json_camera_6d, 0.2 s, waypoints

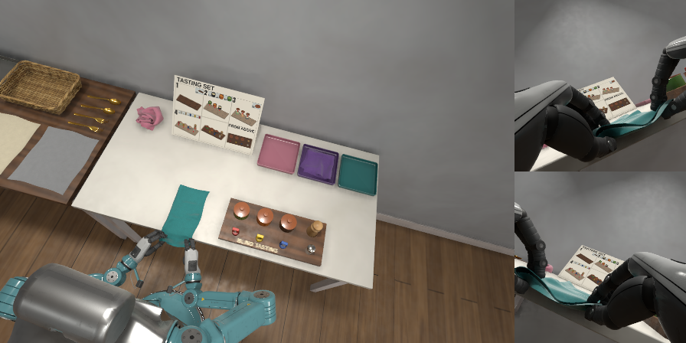R -295 301 1193, -33 -45 83, 24 -89 -38, 0, tips 16 38 125, 22 53 126, 4 52 126. L -396 283 1193, 58 -19 79, -24 89 39, 10, tips 16 -34 125, 21 -61 125, 5 -57 125. Base. Camera 2051, 10 -45 -89
{"right": {"position": [-0.295, 0.301, 1.193], "rotation": [-0.914, -0.077, -0.399, 0.242, -0.891, -0.383], "gripper": 0.000, "thumb": [0.016, 0.038, 0.125], "index": [0.022, 0.053, 0.126], "middle": [0.004, 0.052, 0.126]}, "left": {"position": [-0.396, 0.283, 1.193], "rotation": [0.780, 0.416, -0.468, -0.241, 0.890, 0.388], "gripper": 0.010, "thumb": [0.016, -0.034, 0.125], "index": [0.021, -0.061, 0.125], "middle": [0.005, -0.057, 0.125]}, "base": [0.000, 0.000, 0.000]}

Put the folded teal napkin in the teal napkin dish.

{"right": {"position": [-0.295, 0.301, 1.193], "rotation": [-0.914, -0.077, -0.399, 0.242, -0.891, -0.383], "gripper": 0.000, "thumb": [0.016, 0.043, 0.125], "index": [0.022, 0.046, 0.124], "middle": [0.004, 0.046, 0.125]}, "left": {"position": [-0.396, 0.283, 1.193], "rotation": [0.780, 0.416, -0.468, -0.241, 0.889, 0.388], "gripper": 0.001, "thumb": [0.016, -0.039, 0.125], "index": [0.021, -0.057, 0.125], "middle": [0.005, -0.052, 0.125]}, "base": [0.000, 0.000, 0.000]}
